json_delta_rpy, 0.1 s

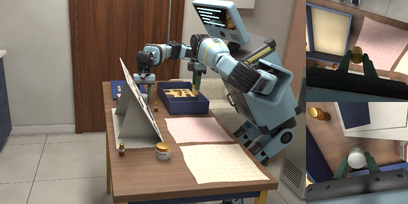R 611 -10 44, 0 0 -100, 100 -1 0, 42. L 395 189 162, 0 0 -100, 0 100 0, 31. Base. Camera 859 1498 589, -18 -92 -35, -98 18 4

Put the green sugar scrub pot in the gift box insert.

{"right": {"position": {"x": 0.1, "y": 0.0, "z": 8.4}, "grip": 0.30}, "left": {"grip": 0.23}}
